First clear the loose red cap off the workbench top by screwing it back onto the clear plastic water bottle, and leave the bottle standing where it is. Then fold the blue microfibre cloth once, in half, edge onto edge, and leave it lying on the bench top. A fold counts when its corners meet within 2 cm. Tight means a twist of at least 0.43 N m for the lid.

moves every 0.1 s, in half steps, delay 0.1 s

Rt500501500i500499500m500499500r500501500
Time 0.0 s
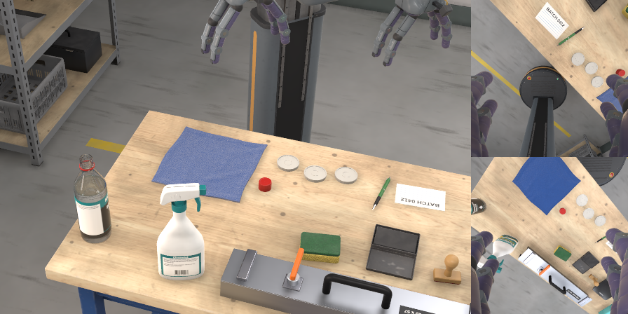C540 R514722609500600500588500547151t522413676i522587676m478587676r478413676e452673694 L615745644500600500412500452151t522588676i522412676m478412676r478588676e686702719

R503510503500496500500t500509500i500491500m500491500r500509500
R507526504500488500500t500512500i500488500m500488500r500512500
R515546504500478500500t500511500i500489500m500489500r500511500
R520562507500470500500t500507499i500490499m500490499r500510499
R522574508500466500500t500505500i500489500m500489500r500511500
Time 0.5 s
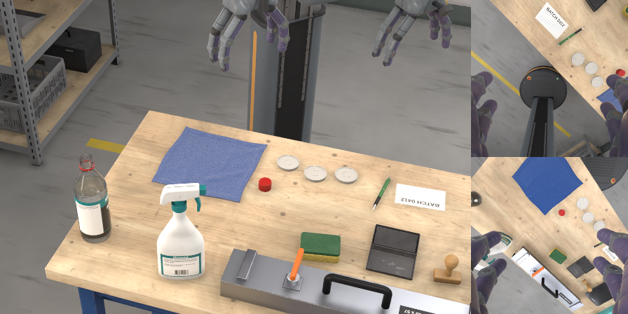C540 R515728609500600500583500555131t522425676i522575676m478575676r478425676e451676693 L615745644500600500412500452151t522588676i522412676m478412676r478588676e686702719

R523574509500464500500t500505500i500489500m500489500r500511500
R523574509500464500500t500507500i500488500m500488500r500512500
R523574509498464499500t500508500i500489500m500489500r500511500
R522576511498464499500t500508500i500489500m500489500r500511500
R521574510500464500500t500508500i500488500m500488500r500512500
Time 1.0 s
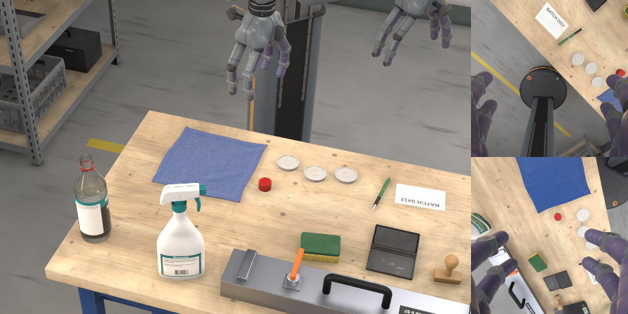C540 R522750612500600500557500582101t522436676i522556676m478556676r478444676e449684689 L615745644500600500412500452151t522588676i522412676m478412676r478588676e686702719

R521574510500464500500t500509500i500488500m500488500r500512500
R522576511500464500500t500509500i500488500m500488500r500512500
R521576512500464500500t500509500i500488500m500488500r500512500
R519574511498466499500t500510500i500495500m500495500r500505500
R519574511498466499500t500512500i500495500m500495500r500505500
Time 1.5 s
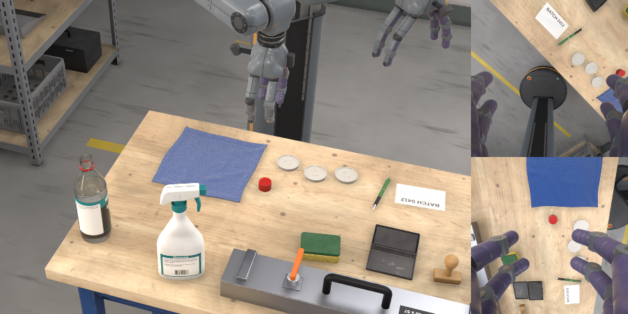C540 R527769615500600501529500596072t522449676i522540676m478540676r478460676e448693684 L615745644500600500412500452151t522588676i522412676m478412676r478588676e686702719

R518574513500464500500t500512500i500497500m500497500r500503500
R517576511500466500500t500502500i500494499m500494499r500505499
R516578509498470499500t500509498i500483496m500483496r500517496
R515584507498480499500t500503499i500496499m500496499r500504499
R512592505t500512498i500489498m500489498r500511498
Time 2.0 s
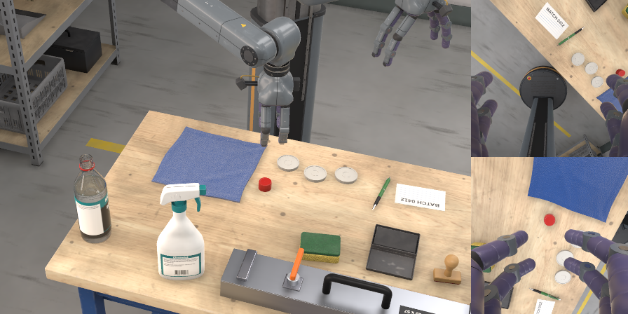C540 R532792618500600500496500600043t522465675i522527674m478527674r478473674e448704679 L615745644500600500412500452151t522588676i522412676m478412676r478588676e686702719

R512598502500498500500t500500501i500509502m500509502r500492502
R512600502r500492502
R510588503497500500500
R506566502
R503538503
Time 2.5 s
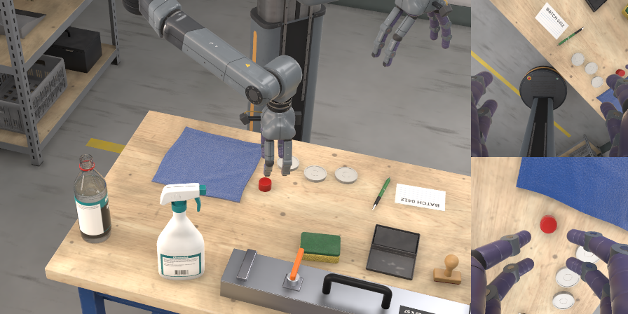C540 R535818618500600500494500600049t522466676i522534676m478534676r478466676e450726676 L615745644500600500412500452151t522588676i522412676m478412676r478588676e686702719

R503514503
hold
hold
R500502500
R498520499
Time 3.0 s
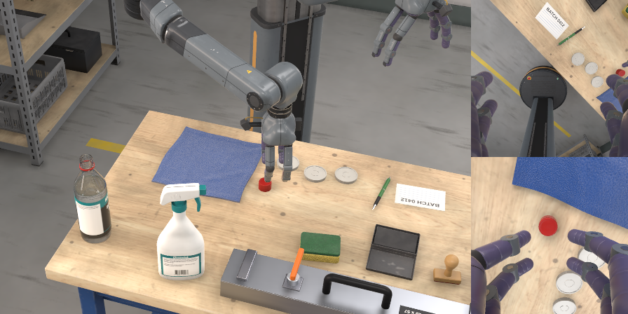C540 R535821618500600500494500600049t522466676i522534676m478534676r478466676e450730676 L615745644500600500412500452151t522588676i522412676m478412676r478588676e686702719

R498538499
R498542499
R500534497
R498528499
R502524501
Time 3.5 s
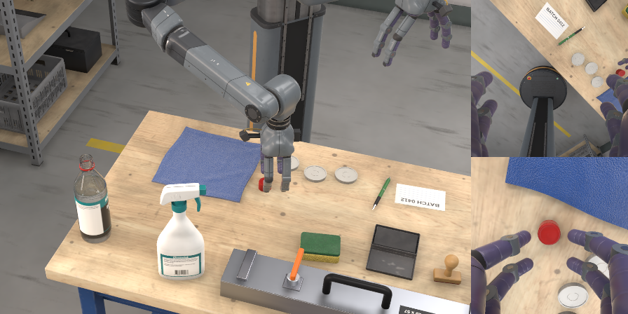C540 R535829618500600500494500600049t522466676i522534676m478534676r478466676e451735677 L615745644500600500412500452151t522588676i522412676m478412676r478588676e686702719

R502514501
R500504500
hold
Rt500504500i500496500m500496500r500504500
Rt500512500i500488500m500488500r500512500
Rt500512500r500512500
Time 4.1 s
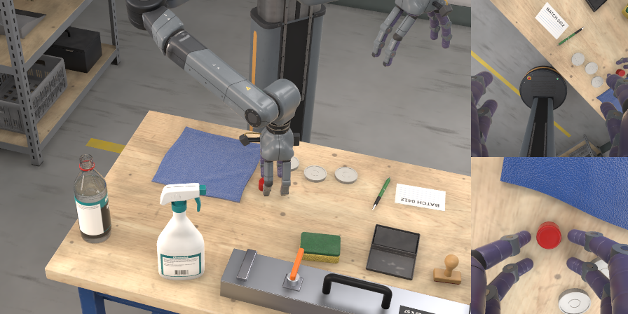C540 R535833618500600500494500600048t522467676i522534676m478534676r478466676e452737677 L615745644500600500412500452151t522588676i522412676m478412676r478588676e686702719

Rt500510500i500489500m500489500r500511500
Rt500505498i500491497m500492497r500509497
Rt500514494i500478491m500481492r500519492
Rt500522489i500467484m500472486r500528485
Rt500523490i500468485r500522488
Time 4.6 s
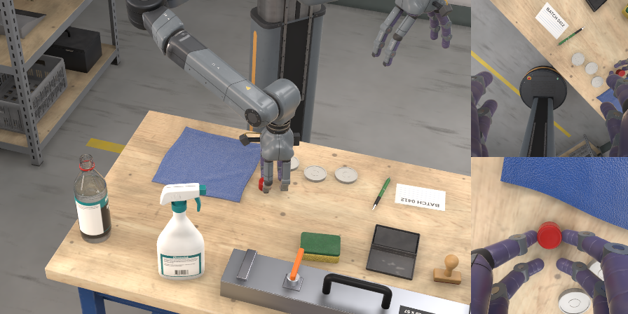C540 R535833618500600500494500600029t522476676i522524676m478515673r478486673e452737677 L615745644500600500412500452151t522588676i522412676m478412676r478588676e686702719

Rt500525490i500465485m500483493r500517493
Rm500484493r500516493
hold
R500496500
R500478500500498500500
R500454500t500523490i500466485m500485492r500515492
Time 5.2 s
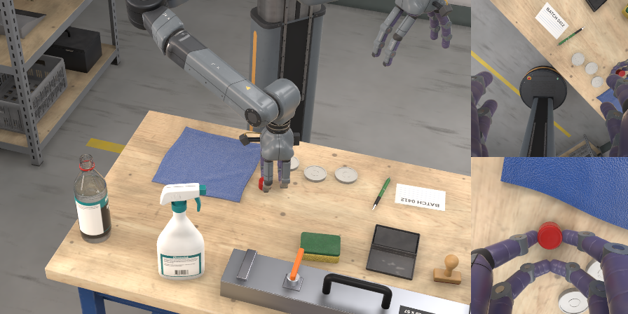C540 R535833618500600500494500600027t522478675i522524676m478507670r478493670e452737677 L615745644500600500412500452151t522588676i522412676m478412676r478588676e686702719

R493428499500496500500
R483412496500494500500t500523491i500467486m500486493r500514493
R465416486500494500500
R444430476503494500500e491382511
R429440469503494500500
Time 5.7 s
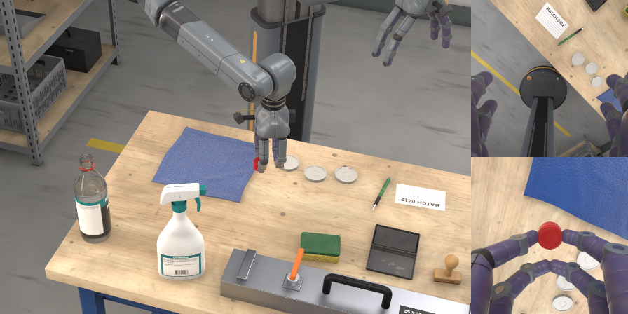C540 R529812616500600499489501599027t522478676i522524676m478507670r478493670e449718677 L615745644500600500412500452151t522588676i522412676m478412676r478588676e686702719

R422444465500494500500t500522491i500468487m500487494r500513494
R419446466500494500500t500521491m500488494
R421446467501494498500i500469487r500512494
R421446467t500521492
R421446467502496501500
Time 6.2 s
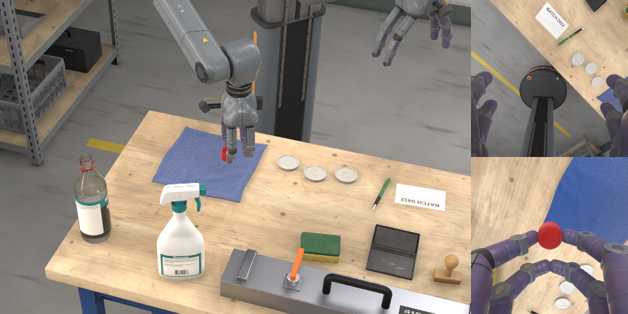C540 R508797607501600500483500599027t522478676i522524676m478507670r478493670e449691684 L615745644500600500412500452151t522588676i522412676m478412676r478588676e686702719

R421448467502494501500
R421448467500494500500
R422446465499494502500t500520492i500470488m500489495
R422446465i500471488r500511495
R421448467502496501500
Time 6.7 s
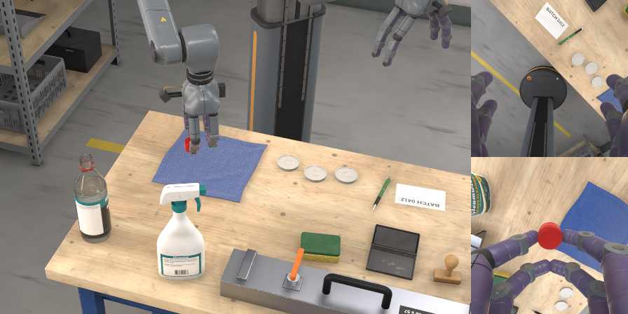C540 R487782597500600500478500598027t522478676i522524676m478507670r478493670e448684690 L615745644500600500412500452151t522588676i522412676m478412676r478588676e686702719

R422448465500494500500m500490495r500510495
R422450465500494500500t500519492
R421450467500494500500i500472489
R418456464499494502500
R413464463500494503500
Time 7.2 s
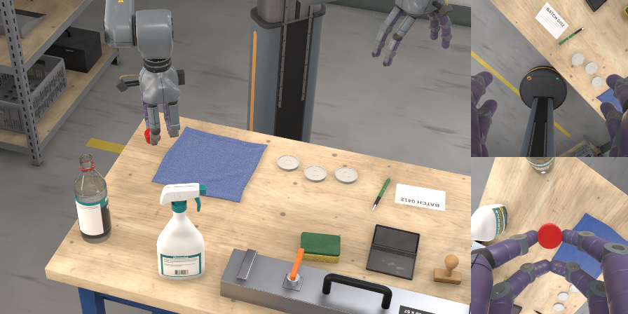C540 R465768588501600500473500596027t522478676i522524676m478507670r478493670e448684691 L615745644500600500412500452151t522588676i522412676m478412676r478588676e686702719

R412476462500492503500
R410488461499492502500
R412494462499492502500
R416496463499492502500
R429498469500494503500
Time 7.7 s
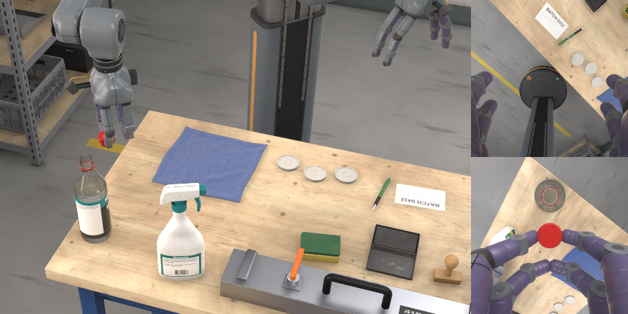C540 R441763577501600500466500594027t522478676i522524676m478507670r478493670e448691684 L615745644500600500412500452151t522588676i522412676m478412676r478588676e686702719

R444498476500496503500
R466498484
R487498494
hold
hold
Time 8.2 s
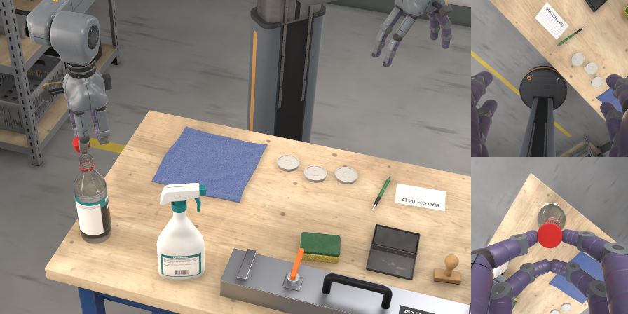C540 R430763573500600500464500593027t522478676i522524676m478507670r478493670e451696677 L615745644500600500412500452151t522588676i522412676m478412676r478588676e686702719

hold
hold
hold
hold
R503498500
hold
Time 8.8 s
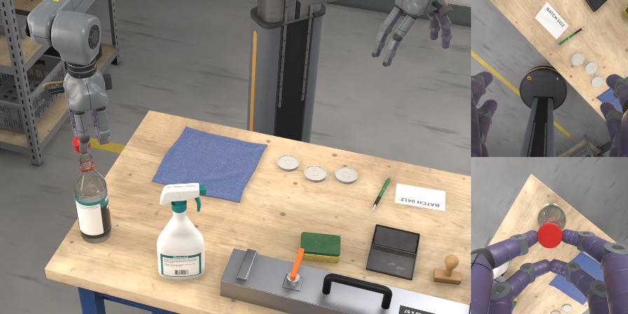C540 R430763573500600500464500593027t522478676i522524676m478507670r478493670e451696677 L615745644500600500412500452151t522588676i522412676m478412676r478588676e686702719

hold
R500502500499500502500
R503508503497500510500
R506514505493500518500
R508516506491500523500
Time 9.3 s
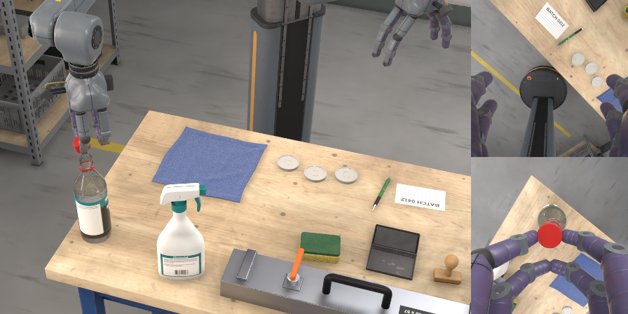C540 R430764573498600499464500593027t522478676i522524676m478507670r478493670e451696678 L615745644500600500412500452151t522588676i522412676m478412676r478588676e686702719

R506520508488500529500
R506524508487500531500
R506524508488498529500
R506524508491498523500
R503520505494498513500
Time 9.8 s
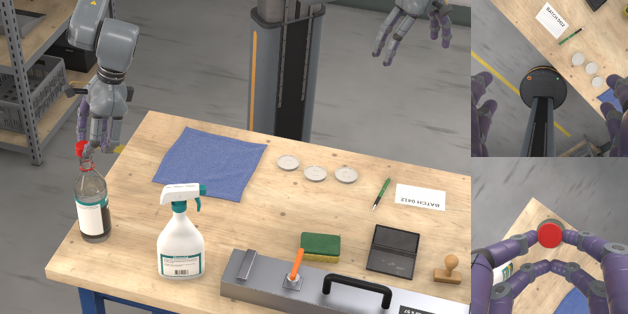C540 R431770574471595488463500593027t522478676i522524676m478507670r478493670e449686686 L615745644500600500412500452151t522588676i522412676m478412676r478588676e686702719

R500514503499492504500
R497510503500482500500
R496510507500474500500
R497510510500468500500
R497510510501466498500
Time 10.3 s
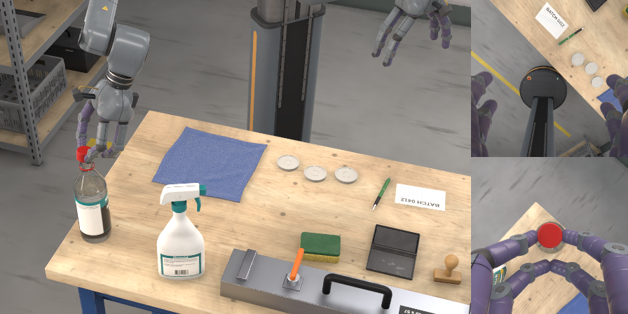C540 R431774575467593482452500588027t522478676i522524676m478507670r478493670e449683689 L614745644500600500412500452151t522588676i522412676m478412676r478588676e686702719

R495514509501464498500
R495518506501468498500
R496520505501476498500
R497514500498486499500
R500510500
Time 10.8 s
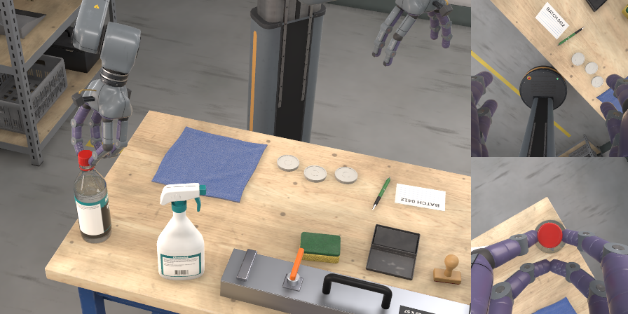C540 R430777577474593474430500571027t522478676i522524676m478507670r478493670e446683695 L615745644500600500412500452151t522588676i522412676m478412676r478588676e686702719

R502508501500498500500
R502508501
Rt500520492i500471488m500489495r500511494
hold
hold
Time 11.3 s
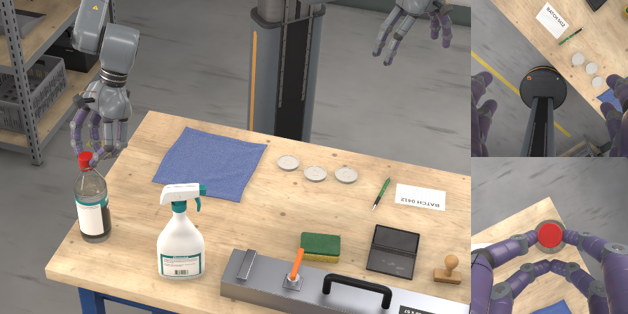C540 R430779577475593472427500568027t522478676i522524676m478507670r478493670e446683695 L615745644500600500412500452151t522588676i522412676m478412676r478588676e686702719

R503508497501514498500
R505508494501532498500
R508508488503550500500
R507506482501564498500
R506504481505568488500
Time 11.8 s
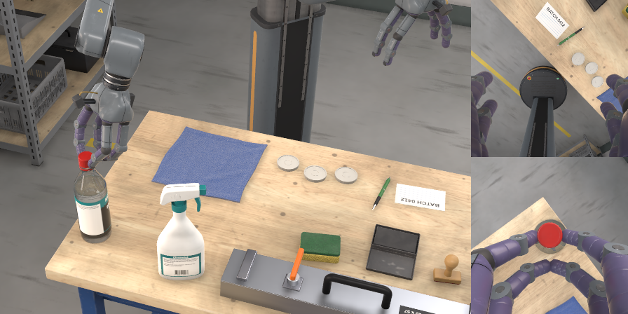C540 R431779576470593478443500582027t522478676i522524676m478507670r478493670e448684691 L615745645500600500412500452151t522588676i522412676m478412676r478588676e686702719

R503502481507566480500
R499502486507560477500
R496502489504552477500
R495502490502550479500
R494502492500552479500
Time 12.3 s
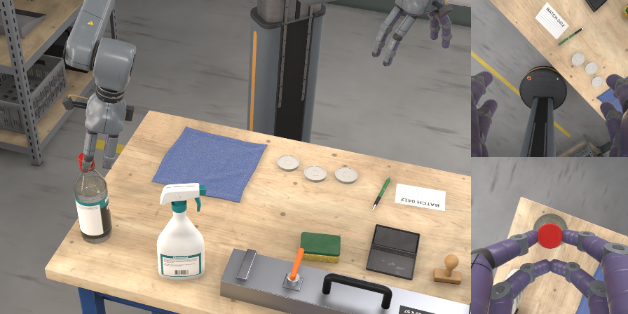C540 R432778572479598498496501600027t522478676i522524676m478507670r478493670e450698678 L615745644500600500412500452151t522588676i522412676m478412676r478588676e686702719

R492502491497554479500
R491502489494558479500e511506483
R489502491493564481500e508502491
R489504491495568488500e506506492
R488506490497570495500e509500489
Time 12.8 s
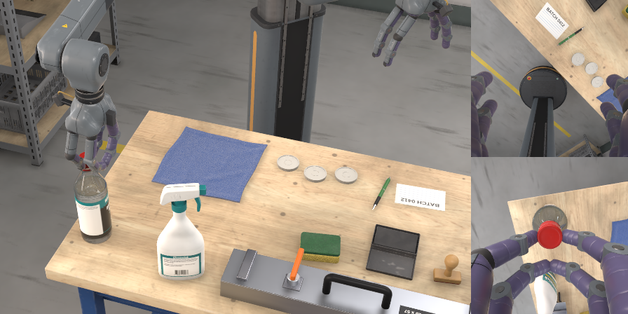C540 R431777570497600501546500589027t522478676i522524676m478507670r478493670e453702673 L615745644500600500412500452151t522588676i522412676m478412676r478588676e686702719

R486506491498572499500e510496485
R488506492500572500500
R487506494498572499500
R485506496498572499500
R484506497500572497500
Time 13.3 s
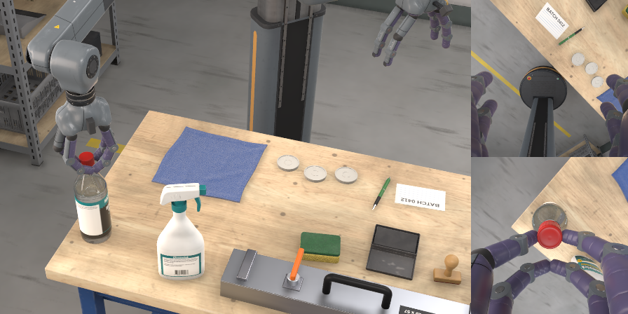C540 R428777567499600500591501542027t522478676i522524676m478507670r478493670e456701669 L615745644500600500412500452151t522588676i522412676m478412676r478588676e686702719

R484506500500572500500
R486506501500572500500
R485506503498572499500
R485506506500572500500
R486506507500572500500
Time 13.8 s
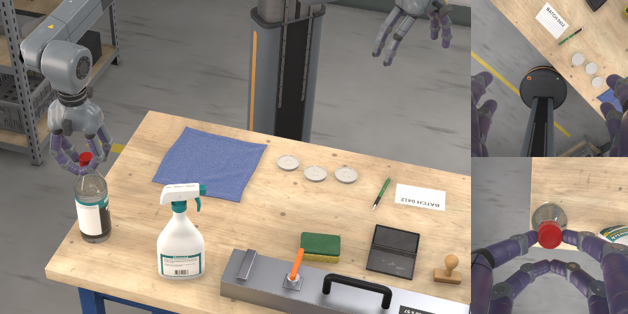C540 R424777567500600500597500477027t522478676i522524676m478507670r478493670e458701667 L615745644500600500412500452151t522588676i522412676m478412676r478588676e686702719

R488506508500570500500
R489506509498570499500
R491506511500572500500
R491506511500572500500
R492506512499572502500e483504520
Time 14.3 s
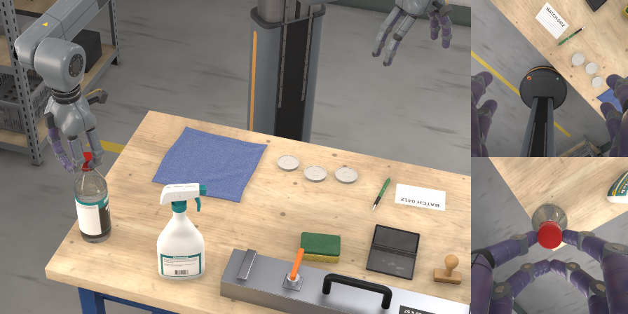C540 R421777569501600500568500427027t522478676i522524676m478507670r478493670e456701669 L615745644500600500412500452151t522588676i522412676m478412676r478588676e686702719

R494506513499572502500e482504519
R498506512500560500500e487504515
R498508509500544500500e491502508
R499506504502526501500e496502505
hold
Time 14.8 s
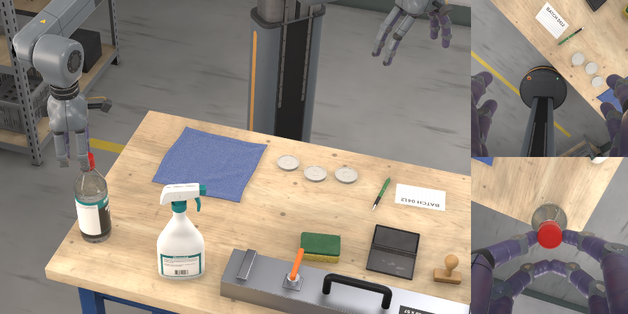C540 R420777572501600500511500401027t522478676i522524676m478507670r478493670e453701673 L615744644500600500412500452151t522588676i522412676m478412676r478588676e686702719

hold
R500506500500502500500
hold
hold
Rt500517494i500475491m500491496r500509496
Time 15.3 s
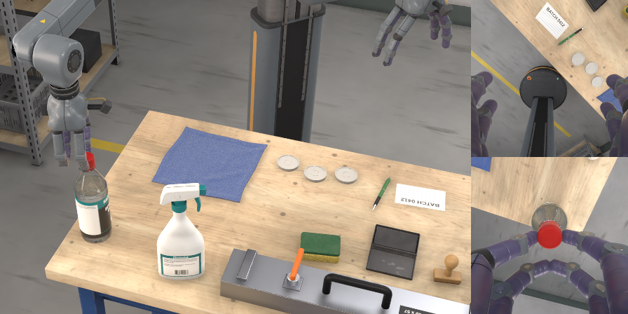C540 R420777573501600500507500400027t522478676i522524676m478507670r478493670e453701673 L615745644500600500412500452151t522588676i522412676m478412676r478588676e686702719

Rt500507497i500489497m500496498r500504498
Rt500499500i500501500m500501500r500499500
Rt500498500i500502500m500502500r500498500
Rt500498500i500503500m500503500r500497500
Rt500497500i500504500m500504500r500497500
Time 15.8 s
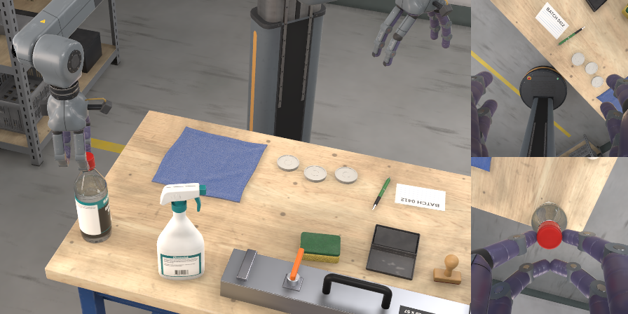C540 R420777573501600500507500400031t522475676i522526676m478509671r478491671e453701673 L615745644500600500412500452151t522588676i522412676m478412676r478588676e686702719

Rt500491500i500509500m500516503r500483503
Rt500490500i500506500m500518504r500481504
Rt500496500i500503500m500516504r500483504
Rm500510502r500490502
Rt500499500i500502500m500508501r500492501
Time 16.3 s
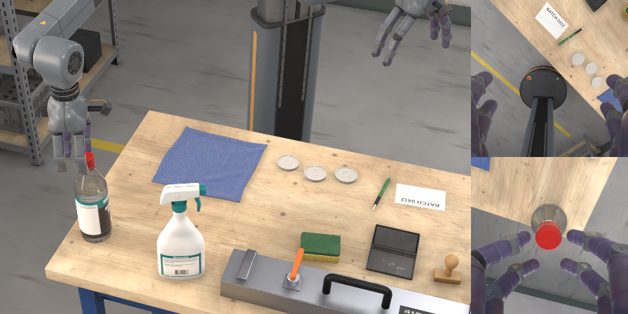C540 R420778573500600500506500400049t522465676i522533676m478527674r478473674e453701673 L615745644500600500412500452151t522588676i522412676m478412676r478588676e686702719

R504500501500490500500t500490500i500511500m500514501r500486501
R510500501500476500500t500482500i500519500m500520501r500480501
R517502501500458500500t500484500i500517500m500518500r500482500
R523502501500444500500
R521504500500436500500
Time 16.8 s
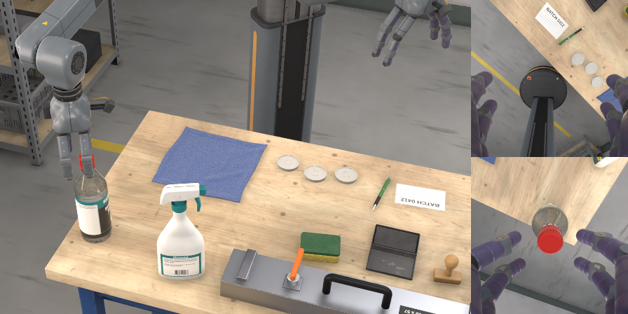C540 R422778573500600500524500403080t522450676i522549676m478549676r478451676e452701674 L615745644500600500412500452151t522588676i522412676m478412676r478588676e686702719

R517510501500434500500
R512518502500432500500
R507524501500432500500
R502528501500432500500
R500530500500432500500
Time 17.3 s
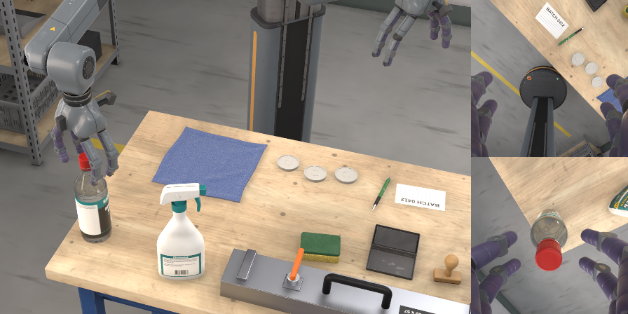C540 R426782573500600500577500436086t522447676i522553676m478553676r478447676e451703675 L615745644500600500412500452151t522588676i522412676m478412676r478588676e686702719

R500530500500432500500
R500530500500432500500
R500530500500432500500
R500530500500432500500
R500524500499442502500
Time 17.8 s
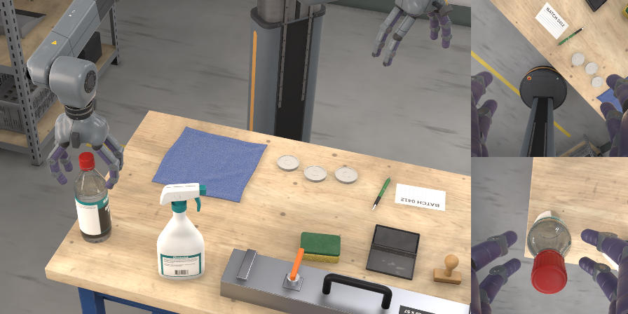C540 R426790573500600501600500496086t522447676i522553676m478553676r478447676e451707674 L615745644500600500412500452151t522588676i522412676m478412676r478588676e686702719

R500518500499458502500
R501508498498476499500
hold
hold
hold
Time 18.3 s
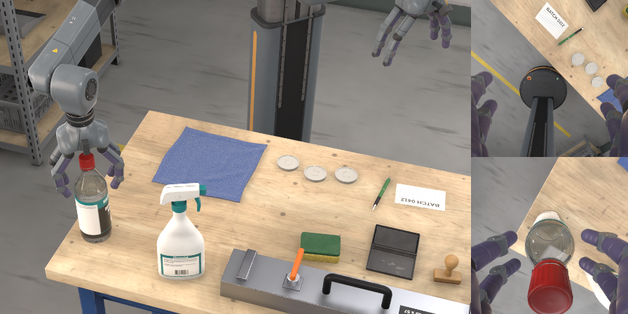C540 R426795573500600500596500530086t522447676i522553676m478553676r478447676e451709674 L615745644500600500412500452151t522588676i522412676m478412676r478588676e686702719

hold
R500500503
hold
hold
hold
